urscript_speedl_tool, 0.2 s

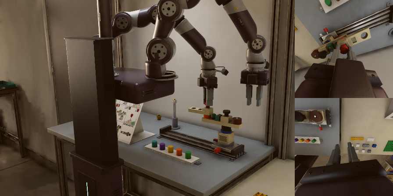R 395 341 1243, 0 100 0, 85 0 -53, 25. L 261 399 1477, 0 100 0, -21 0 98, 26. Base. Camera 623, -1 24 97, 100 3 0

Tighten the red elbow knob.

speedl(in_tool([0.000, 0.000, 0.000, 0.00, 0.00, 0.00]), a=5) # right
rq_move(187) # right
speedl(in_tool([0.000, 0.000, 0.000, 0.01, -0.04, 0.65]), a=5) # left
rq_move(255) # left
set_base([0.000, 0.000, 0.00])
